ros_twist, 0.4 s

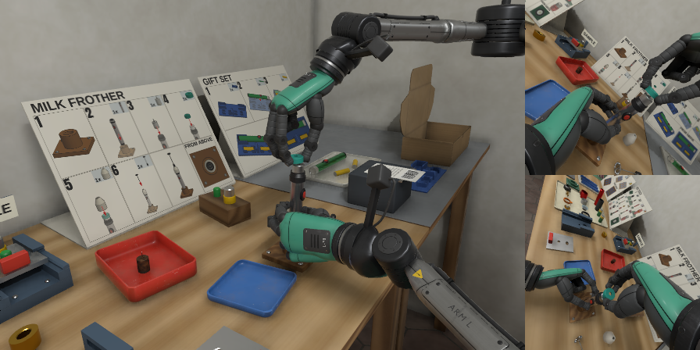R 530 30 188, 1 3 -100, 58 82 3, 17, tips 15 29 124, 24 61 126, 6 61 125, -10 43 56, -22 41 51. L 527 36 90, 63 -76 -17, -77 -64 0, 16, tips 13 -30 124, 24 -60 126, 6 -61 125, -10 -43 56, -22 -41 51. Base. Camera 196 570 383, 56 -75 -34, -81 -59 -2

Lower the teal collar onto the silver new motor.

right_twist: {linear: {x: 0.000, y: 0.000, z: 0.004}, angular: {x: 0.00, y: 0.00, z: 0.00}}
right_gripper: {position: 0.002}
right_thumb: {thumb_x: 0.000, thumb_y: 0.000, thumb_z: 0.000}
right_index: {index_x: 0.000, index_y: 0.000, index_z: 0.000}
right_middle: {middle_x: 0.000, middle_y: 0.000, middle_z: 0.000}
right_ring: {ring_x: 0.000, ring_y: 0.000, ring_z: 0.000}
right_little: {little_x: 0.000, little_y: 0.000, little_z: 0.000}
left_twist: {linear: {x: 0.001, y: 0.004, z: 0.001}, angular: {x: 0.00, y: 0.00, z: 0.00}}
left_gripper: {position: 0.001}
left_thumb: {thumb_x: -0.002, thumb_y: 0.022, thumb_z: 0.013}
left_index: {index_x: 0.004, index_y: -0.011, index_z: 0.006}
left_middle: {middle_x: 0.001, middle_y: -0.010, middle_z: 0.006}
left_ring: {ring_x: 0.000, ring_y: 0.000, ring_z: 0.000}
left_little: {little_x: 0.000, little_y: 0.000, little_z: 0.000}
cmd_vel: {linear: {x: 0.000, y: 0.000}, angular: {z: 0.000}}
